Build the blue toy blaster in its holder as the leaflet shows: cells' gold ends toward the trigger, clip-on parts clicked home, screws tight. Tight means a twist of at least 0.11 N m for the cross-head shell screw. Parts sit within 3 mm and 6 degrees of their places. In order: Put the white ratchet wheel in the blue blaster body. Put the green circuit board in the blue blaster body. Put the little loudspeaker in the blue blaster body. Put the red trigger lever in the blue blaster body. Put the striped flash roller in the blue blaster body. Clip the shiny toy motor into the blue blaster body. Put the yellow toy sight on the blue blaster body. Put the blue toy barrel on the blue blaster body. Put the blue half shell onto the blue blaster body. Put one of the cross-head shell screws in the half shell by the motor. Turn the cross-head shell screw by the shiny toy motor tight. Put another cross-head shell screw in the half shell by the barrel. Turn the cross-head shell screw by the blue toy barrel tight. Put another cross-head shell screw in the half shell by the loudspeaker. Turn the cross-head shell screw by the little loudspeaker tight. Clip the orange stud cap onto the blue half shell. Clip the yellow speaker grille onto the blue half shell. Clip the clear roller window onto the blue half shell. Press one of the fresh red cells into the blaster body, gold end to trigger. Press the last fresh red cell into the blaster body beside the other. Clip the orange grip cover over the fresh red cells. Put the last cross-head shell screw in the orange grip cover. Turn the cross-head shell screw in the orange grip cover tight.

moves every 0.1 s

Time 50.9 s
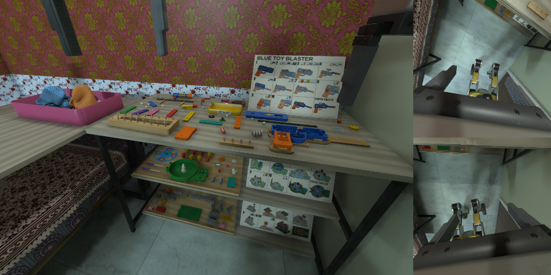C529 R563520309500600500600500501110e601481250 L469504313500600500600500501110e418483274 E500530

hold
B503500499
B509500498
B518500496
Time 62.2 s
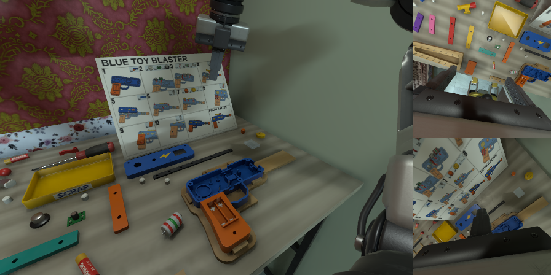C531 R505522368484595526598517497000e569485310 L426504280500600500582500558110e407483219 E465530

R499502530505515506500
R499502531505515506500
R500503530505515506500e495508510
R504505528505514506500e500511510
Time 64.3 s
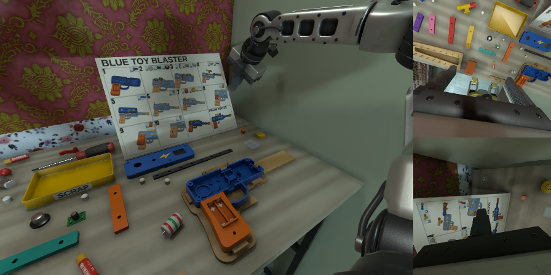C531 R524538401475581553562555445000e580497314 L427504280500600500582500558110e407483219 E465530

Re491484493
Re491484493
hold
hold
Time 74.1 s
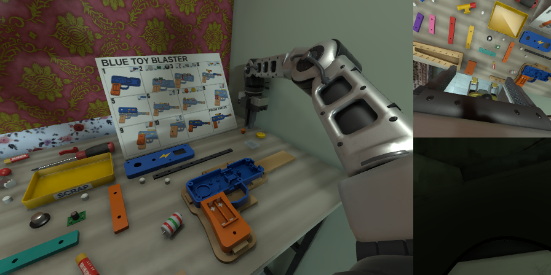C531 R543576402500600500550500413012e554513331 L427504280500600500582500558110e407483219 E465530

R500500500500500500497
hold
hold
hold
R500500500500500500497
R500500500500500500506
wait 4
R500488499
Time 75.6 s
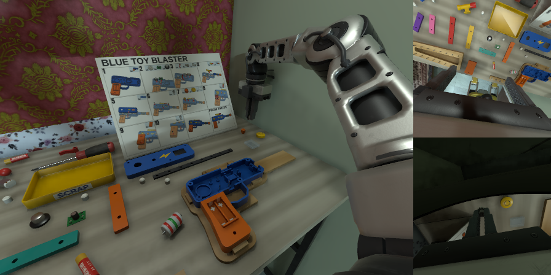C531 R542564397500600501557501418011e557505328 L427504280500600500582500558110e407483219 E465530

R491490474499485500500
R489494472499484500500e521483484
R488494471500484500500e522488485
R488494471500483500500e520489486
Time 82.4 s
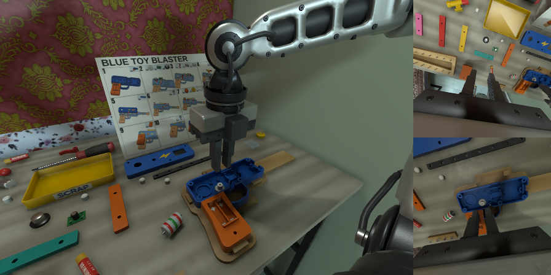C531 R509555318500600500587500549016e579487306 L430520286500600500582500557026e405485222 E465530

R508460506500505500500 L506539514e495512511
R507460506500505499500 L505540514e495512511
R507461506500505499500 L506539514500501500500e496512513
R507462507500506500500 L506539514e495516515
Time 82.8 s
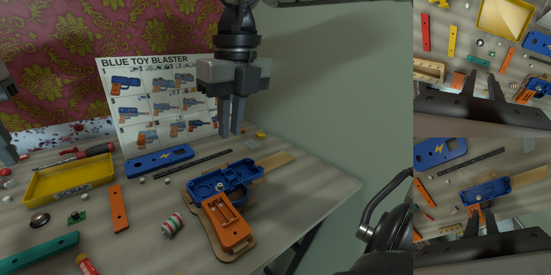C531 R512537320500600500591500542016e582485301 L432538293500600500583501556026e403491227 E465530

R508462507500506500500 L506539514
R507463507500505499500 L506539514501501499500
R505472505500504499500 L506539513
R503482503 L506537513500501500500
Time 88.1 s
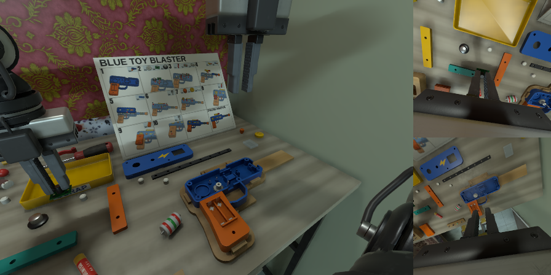C531 R516519323500600500594500534016e581481297 L437556302500600500584500554010e404498238 E465530

L500500501 B501500466
R501500500 B500500456
B500500447
R501500500 L501500500 B500500439
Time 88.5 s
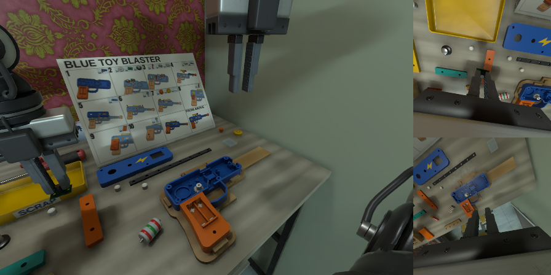C530 R518521324500600500595500532016e582483297 L439557305500600500585500553010e405500241 E465530

L501500501500501500500 B500500433
R501500500 B500500428
B500500424
B500500423
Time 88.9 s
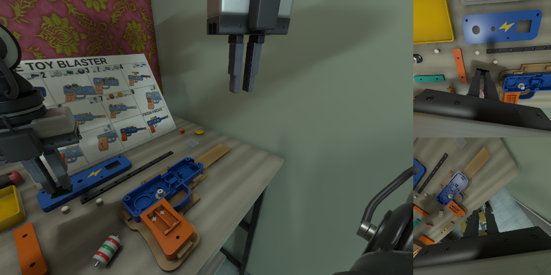C530 R521518328500600500595500531016e585480299 L441554309500600500586500551010e407497246 E465530

B500500424
B500500426
B500500430
B500500436
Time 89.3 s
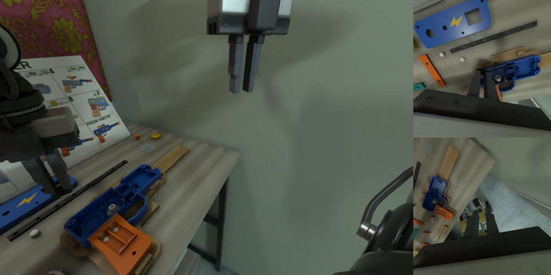C529 R518519324500600500595500532016e582481296 L438555306500600500586500551010e404498242 E465530

B500500443
B500500452
R499500500 B500500462
L499501499 B500500472
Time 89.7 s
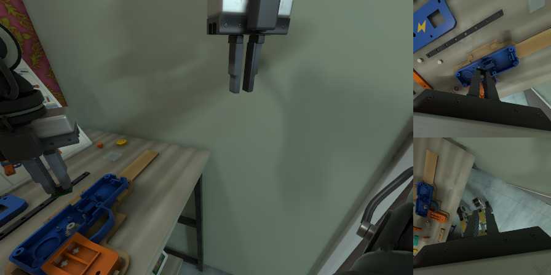C530 R516520323500600500594500533016e580482296 L436556303500600500585500553010e403499239 E465530

B500500483
R499500500 L499500499501499500500
hold
L499500500500500500500
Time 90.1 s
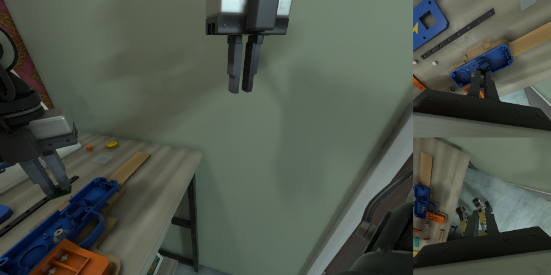C530 R514520323500600500594500535016e579482297 L435556302500600501584500555010e403498237 E465530

hold
hold
hold
E504501
E523507
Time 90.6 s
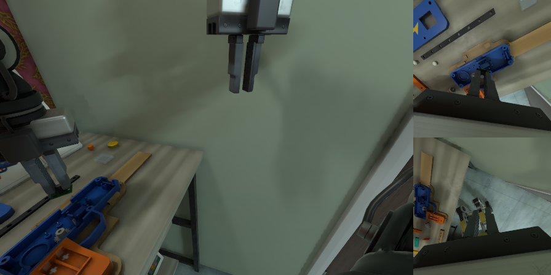C530 R514520323500600500594500534016e579482297 L435556302500600500584500554010e403499238 E465530

E553516
E587527
E613536
E625540
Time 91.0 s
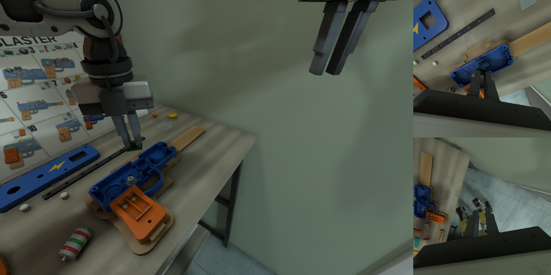C536 R545520315500600500600500503016e599482269 L464556319500600500597500525010e412499268 E487537

E620538
E599532
E566521
hold
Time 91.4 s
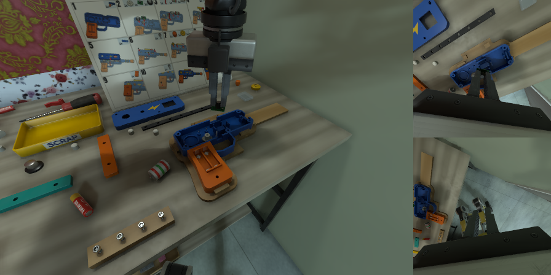C545 R578514288500600500591500458016e606476223 L507551329500600500598500479010e439493306 E511545

hold
hold
hold
hold
hold
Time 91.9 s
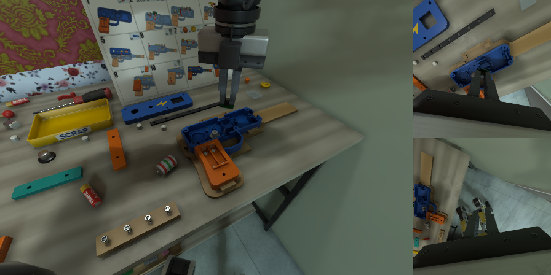C546 R581514284500600500589500454016e605476219 L512550328500600500597500474010e442493309 E512545

L498501500500496500500
L497503499500492500500
L495504498500488500500
L494504498500486500500
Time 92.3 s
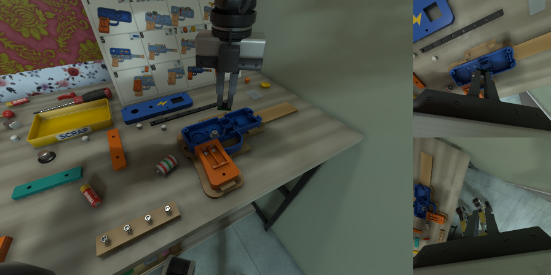C546 R581514284500600500589500454016e605476218 L510552328500600500599500488010e441492309 E512545

L493504498500485500500
L493505497500485500500
L493505498500485500500
L493505498500485500500
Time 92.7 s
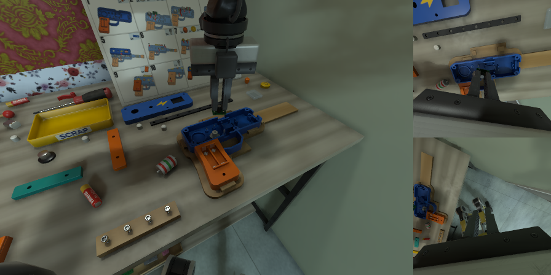C546 R581514284500600500589500454016e605476219 L507554327500600500599500511010e438492308 E512545

L493504498500485500500e495495496
L493504498500485500500
L493504498500485500500
L494505498500485500500
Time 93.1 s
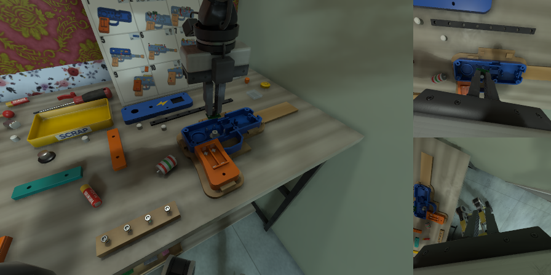C546 R581514284500600500589500454016e605476219 L504556326500600500594500534010e436490307 E512545

L496509498500487500500
L496513498500491500500
L497514499500495500500
L499512499
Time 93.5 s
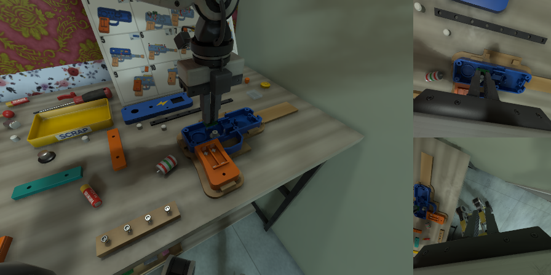C546 R581514284500600500589500454016e605476219 L503561325500600500589500545010e434491307 E512545

L500507499
hold
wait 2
L501501501
L501502502
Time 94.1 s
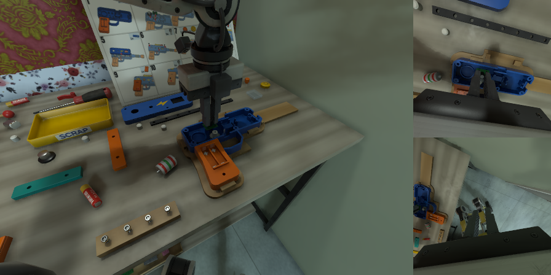C546 R581514284500600500589500454016e605476219 L503562325500600500589500545010e435492307 E512545

L501503502
L500503501
L500503500
L500503500
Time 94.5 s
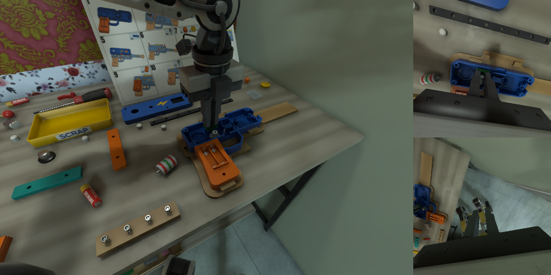C546 R581514284500600500589500454016e605476219 L503563326500600500589500545010e435492308 E512545

L500504500
L500504500
L500503500
hold
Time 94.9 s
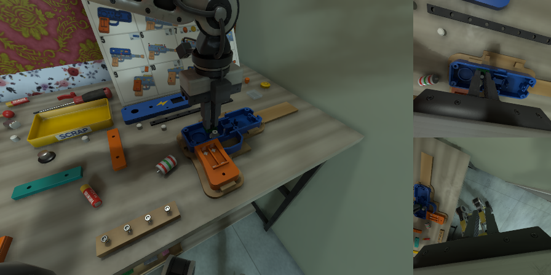C546 R581514284500600500589500454016e605476219 L503565326500600500589500545010e435493308 E512545

L500501501
hold
hold
L500502500
L500503500
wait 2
L500502500499500500506
L500501500
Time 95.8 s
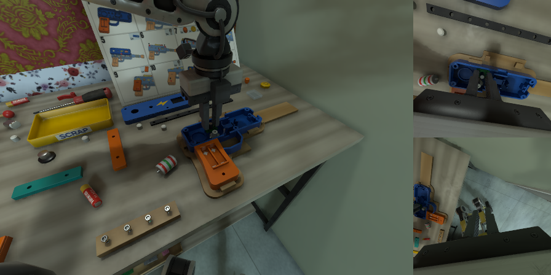C546 R581514284500600500589500454016e605476219 L503565326500600500589500545016e435493308 E512545

hold
hold
hold
hold
L500495500
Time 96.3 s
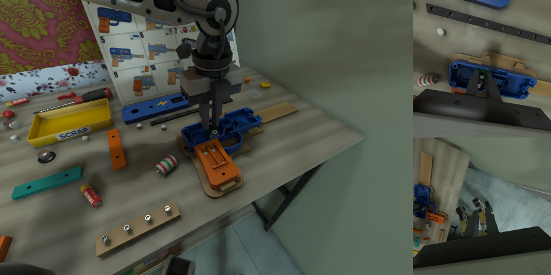C546 R581514284500600500589500454016e605476219 L503565326500600500589500545016e435493308 E512545

L500489500e500493496
L500484500
L500482500
L500485501
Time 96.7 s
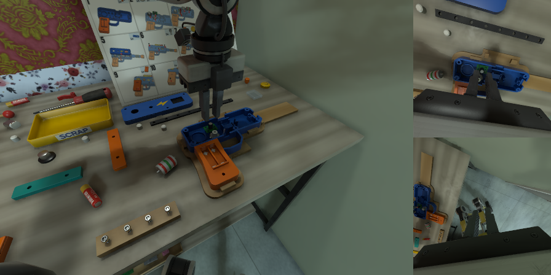C546 R581514284500600500589500454016e605476219 L503558326500600500589500545016e435491307 E512545

L500491501
L500496500
hold
hold
hold
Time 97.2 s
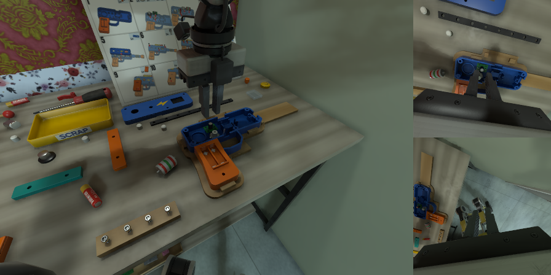C546 R581514284500600500589500454016e605476218 L503556326500600500589500545016e435490306 E512545

L489499498500500500518
L476498494
L466496491
L460495490e461499484
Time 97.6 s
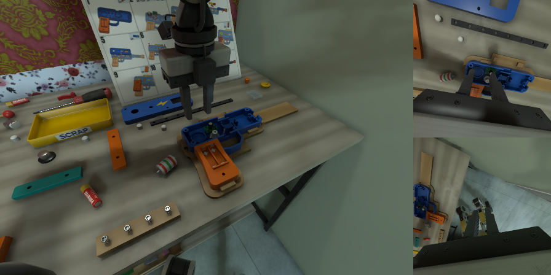C546 R581514284500600500589500454016e605476218 L494555324500600500589500545034e425490304 E512545

L457495490e459501481
L457495490e460505481
L457495489
L456495489
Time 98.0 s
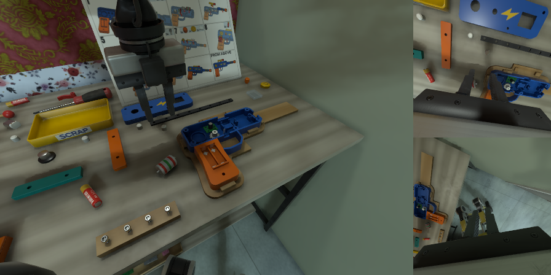C546 R581514284500600500589500454016e605476218 L475553319500600500589500545034e407492295 E512545

L455496489
L455498489
L456502490e465523473
L456506491e468527472
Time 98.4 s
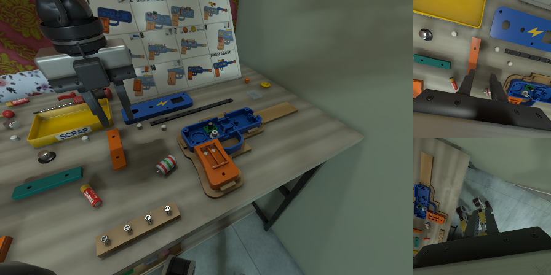C546 R581514284500600500589500454016e605476219 L455552314501600500589499545034e390502284 E512545

L456507491500500501500
L456508491
L457508492
L456507493
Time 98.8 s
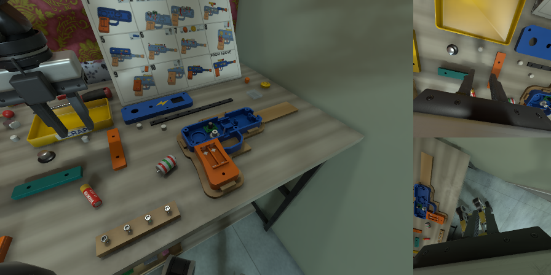C546 R581514284500600500589500454016e605476219 L436556311501600500589499545034e378518272 E512545

L455508492
L457508492
L467506494
L478504496e497512484
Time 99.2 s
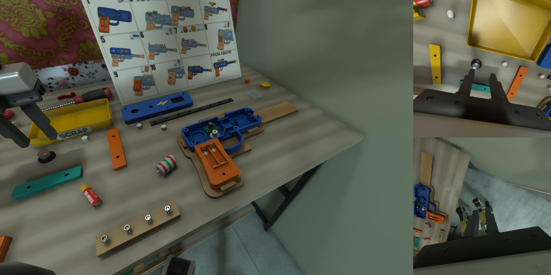C546 R581514284500600500589500454016e605476219 L419559308501600500590499545034e374535261 E512545

L489505498e498502489
L496508499e499501494
L499512501
L500514501
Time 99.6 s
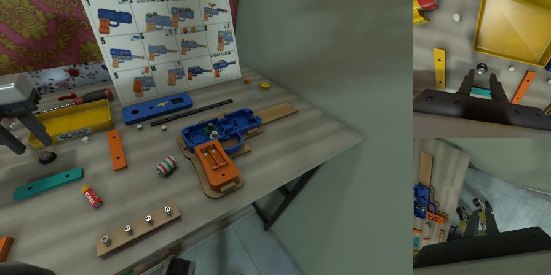C546 R581515284500600500589500453016e605476218 L416563307500600500589500545034e373538257 E512545

L500515500
L500515500
L500512500
L500507500
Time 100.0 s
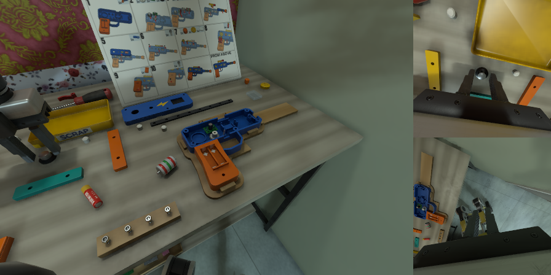C546 R581514284500600500589500454016e605476218 L416569307500600500589500545034e373539255 E512545

L500503500
hold
hold
L500499500
L500498500
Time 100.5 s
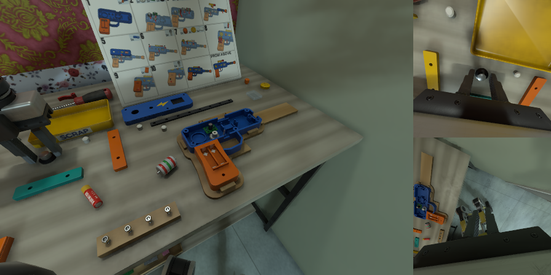C546 R581514284500600500589500454016e605476218 L416570307500600500589500545034e373539255 E512545

L500498500
hold
hold
L500500500500500500496
hold
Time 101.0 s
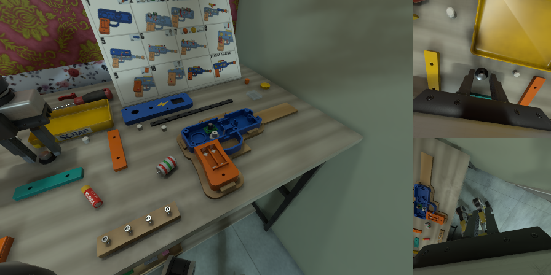C546 R581514284500600500589500454016e605476218 L416570307500600500589500545034e373539255 E512545

hold
L500500500500500500496
hold
L500500500500500500496
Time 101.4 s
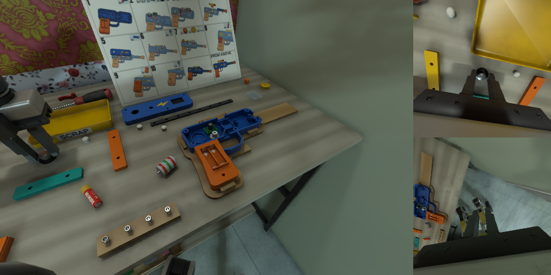C546 R581514284500600500589500454016e605476218 L416570307500600500589500545026e373539255 E512545

hold
L500500500500500500496
hold
L500500500500500500496
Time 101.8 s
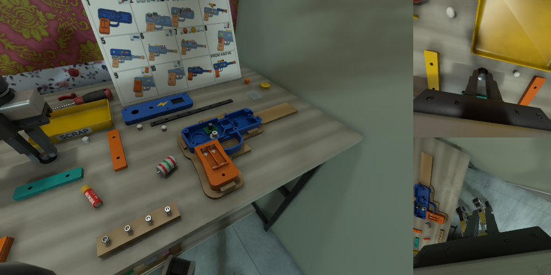C546 R581514284500600500589500454016e605476218 L416570307500600500589500545018e373539255 E512545

hold
hold
L500500500500500500506
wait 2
L500488500
L502477500
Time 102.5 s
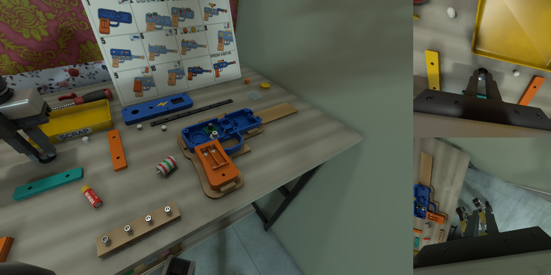C546 R581514284500600500589500454016e605476218 L416568307500600500589500545017e373539255 E512545

L509473501
L517475502
L529482505
L539490507
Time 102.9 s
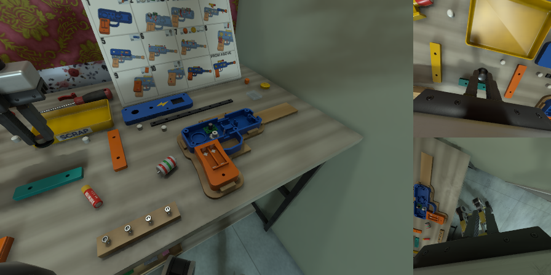C546 R581514284500600500589500454016e605476218 L424557308500600500589500545017e374530264 E512545

L544493507
L545493507
L544493507
L544494506
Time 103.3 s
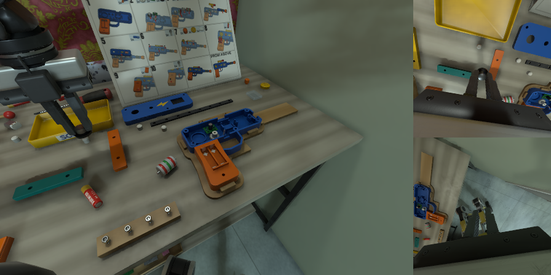C546 R581514284500600500589500454016e605476218 L443554311499600500589501545017e381516278 E512545

L544495507
L544496508
L545500507e532477527
L546504506e535480526
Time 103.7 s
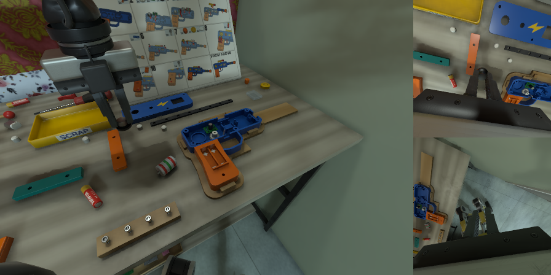C546 R581514284500600500589500454016e605476218 L462553314499600500589501545017e395505292 E512545

L545505506e536484525
L544505506e537487523
L543505506e537489521
L542506506e538492519
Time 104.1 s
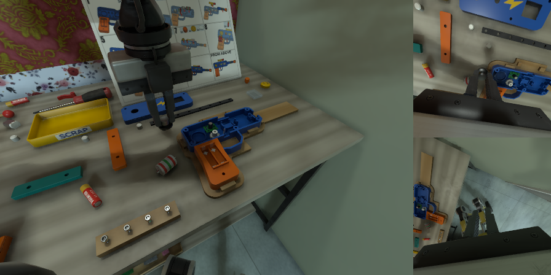C546 R581514284500600500589500454016e605476219 L482554316499600500589501545017e412498302 E512545

L539508506e536496516
L534512506e532500514
L520515504
L506516502
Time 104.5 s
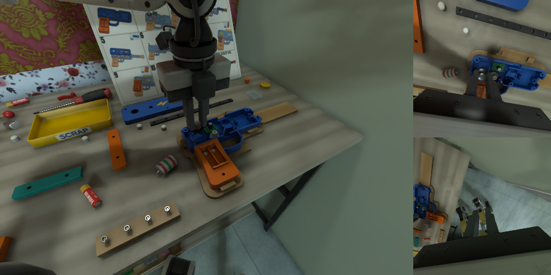C546 R581514284500600500589500454016e605476218 L496559318499600500589501545017e425497308 E512545

L500510501
L499503500
hold
hold
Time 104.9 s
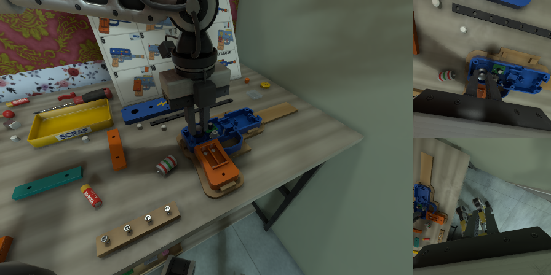C546 R581514284500600500589500454016e605476218 L496562318500600500589500545017e425499309 E512545

hold
L500502501
L500504502
L500505502
L500505501
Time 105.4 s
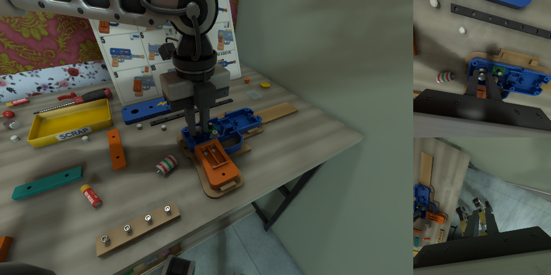C546 R581514284500600500589500454016e605476218 L496563319500600500589500545017e425499309 E512545

L500505501
L500504501
hold
hold
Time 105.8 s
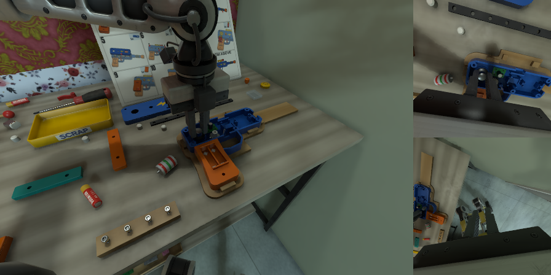C546 R581514284500600500589500454016e605476218 L496565319500600500589500545017e425500309 E512545

hold
L500500499
L499500498
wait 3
L501500500
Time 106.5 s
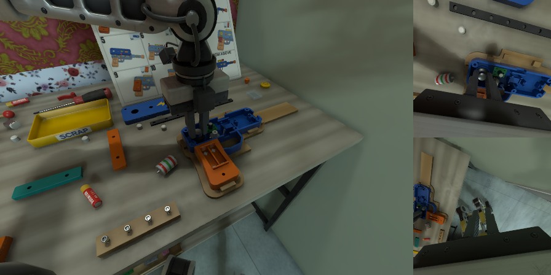C546 R581514284500600500589500454016e605476218 L496565319500600500589500545017e425500309 E512545

hold
hold
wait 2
L500501501
L500503501
